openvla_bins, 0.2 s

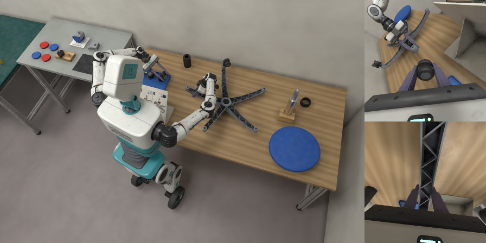R 93 -208 2093, -38 31 87, -35 83 -44, 38. L -126 -331 2065, 70 63 35, -69 71 11, 49. Base. Camera 1806, -9 -49 -87

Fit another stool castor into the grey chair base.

131 121 129 130 130 137 56 139 130 122 104 116 117 78 128 128 128
